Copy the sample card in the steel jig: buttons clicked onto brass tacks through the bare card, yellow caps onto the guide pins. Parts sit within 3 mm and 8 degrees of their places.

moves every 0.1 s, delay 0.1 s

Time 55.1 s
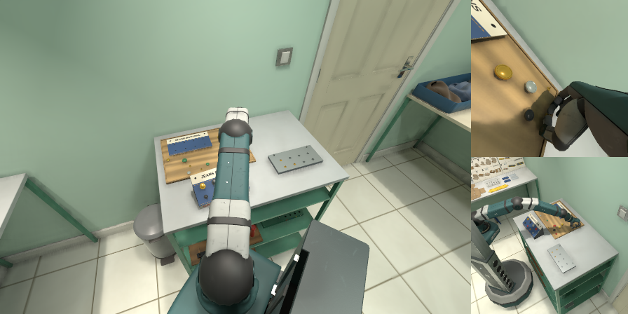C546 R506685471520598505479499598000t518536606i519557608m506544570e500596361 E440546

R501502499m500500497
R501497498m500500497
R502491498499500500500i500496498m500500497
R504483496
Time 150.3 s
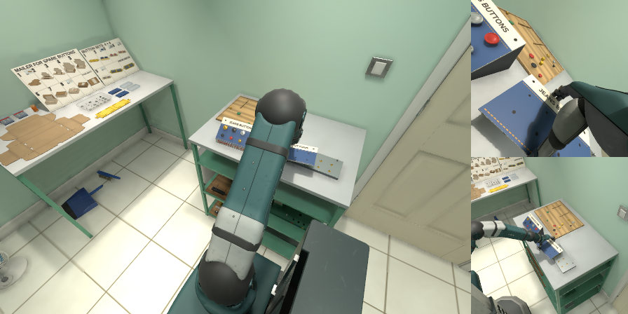C546 R562670423508600500534498594096t515478618i522614620m504614622e523560335 E440546

B485499514
R501500500 B493499507
Rt501512504i499491503
hold
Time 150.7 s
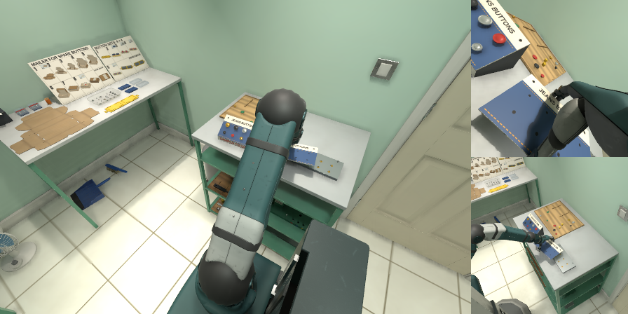C546 R563670423508600500535498594096t515478618i522614620m504614622e523560336 E440546

hold
hold
hold
hold
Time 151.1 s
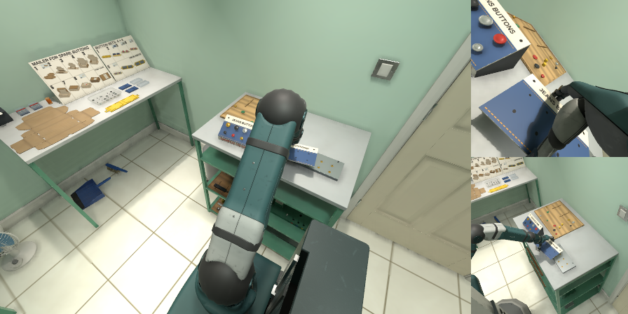C546 R563670423508600500535498594096t516479618i521614619m504614622e523560336 E440546

hold
hold
R506500499500501500500 B500500500
R513501498500502500500
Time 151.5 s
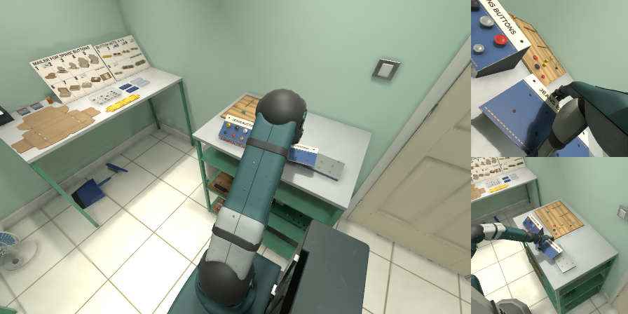C546 R563670423508600500535498594096t516479618i521614619m504614622e524560336 E440546

R520501498500503500500t499513504
R525502498500504500500
R532502497500506500500
R537502495501507500500
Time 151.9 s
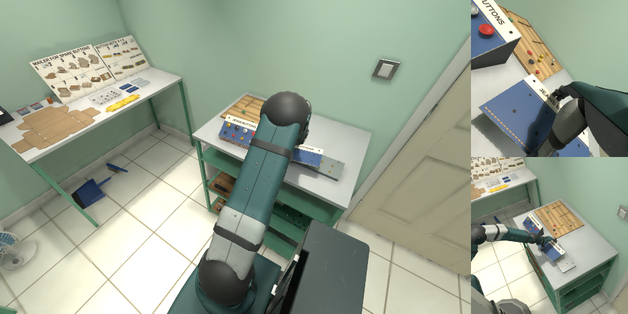C546 R572671422508600499539498592096t515479618i521615619m504614622e528562336 E440546

R539503494501507500500
R538504495501506499500
R533507496500505499500
R526508496500504500500
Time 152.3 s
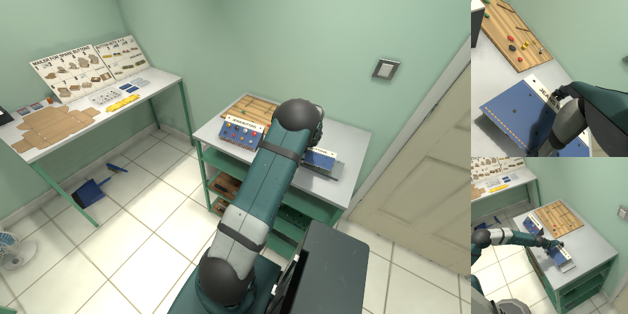C546 R587672421508600499548497588096t515479618i521615619m504614621e534567336 E440546

R517509497
R511509498
R506506498500501499500
R502502499
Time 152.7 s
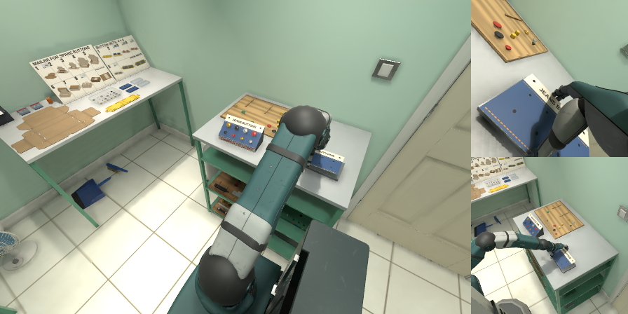C546 R593676420507600499550497586096t515479618i521615619m504614621e537570337 E440546

hold
hold
R500500500500500500500
hold
hold
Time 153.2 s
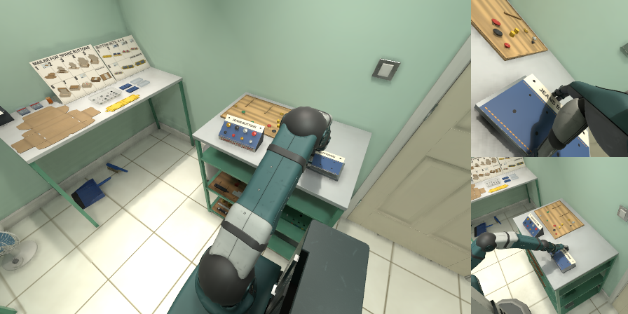C546 R594676420508600499551497586096t515479618i521615619m504614621e537570337 E440546

hold
R500501500
hold
R500502499
R500504499
R500507499
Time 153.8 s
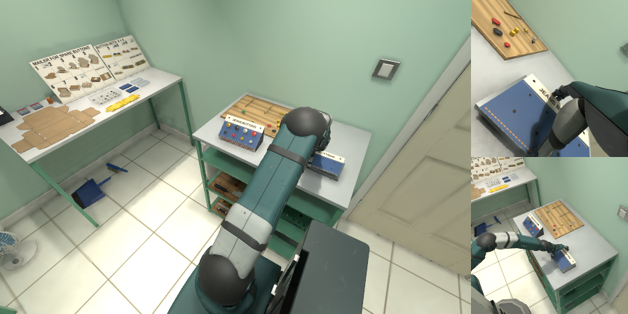C546 R594677419508600499551497586096t515479618i521615619m504614621e538571337 E440546

R500508500
R500508500
hold
hold
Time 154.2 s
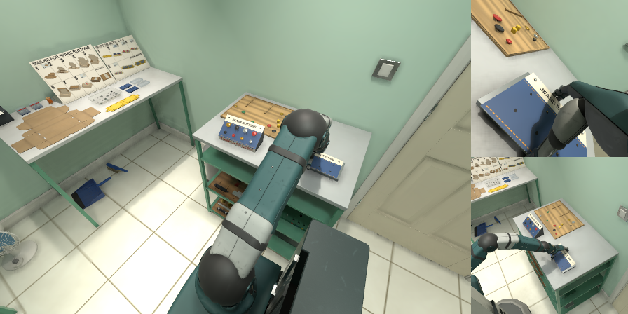C546 R594680419508600499551497586096t515479618i521615619m504614621e538573338 E440546

hold
hold
R500500500
hold
Rt498512504m501494501
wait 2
R500501500
R500502500
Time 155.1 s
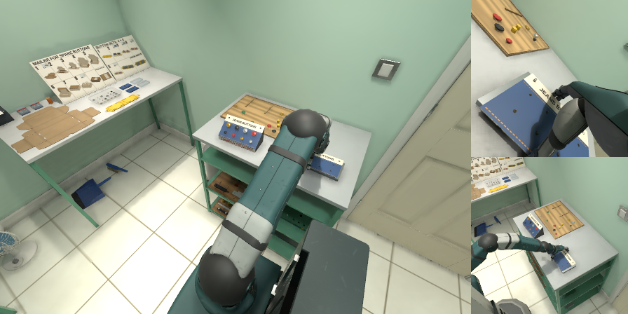C546 R594681419508600499551497586096t515479618i521615619m505614621e538573338 E440546

R499503500
hold
R499502500
Rt497509503i500493503m500495501
